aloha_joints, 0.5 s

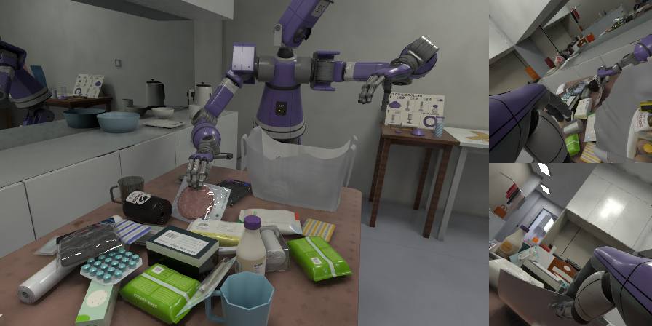R joints 47 33 -32 81 -35 -23 77, 670 -263 98, 68 -3 -73, 73 -3 68, 0, tips 19 34 126, 22 51 126, 4 47 125, -12 46 121. L joints 114 67 -76 84 126 -67 -48, 542 272 365, 12 -23 -97, -46 85 -26, 83, tips 15 2 125, 21 -96 125, 3 -96 125, -13 -96 122. Torso joints 447. Base. Camera 1536 -50 465, -95 -8 -31, -9 100 4
[1.995, 1.167, -1.331, 1.475, 2.192, -1.162, -0.835, 0.86, 0.015, 0.002, 0.125, 0.021, -0.096, 0.125, 0.003, -0.096, 0.125, -0.013, -0.096, 0.122, 0.816, 0.583, -0.561, 1.408, -0.605, -0.409, 1.345, 0.00, 0.019, 0.034, 0.126, 0.022, 0.051, 0.126, 0.004, 0.047, 0.125, -0.012, 0.046, 0.121, 0.447, 0.000, 0.000, 0.000]

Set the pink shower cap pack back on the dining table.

[1.994, 1.167, -1.331, 1.474, 2.192, -1.161, -0.835, 0.87, 0.015, 0.002, 0.125, 0.021, -0.096, 0.125, 0.004, -0.096, 0.125, -0.013, -0.096, 0.122, 0.703, 0.511, -0.497, 1.419, -0.791, -0.389, 1.428, 0.00, 0.016, 0.048, 0.122, 0.021, 0.046, 0.124, 0.004, 0.045, 0.124, -0.012, 0.048, 0.121, 0.447, 0.000, 0.000, 0.000]
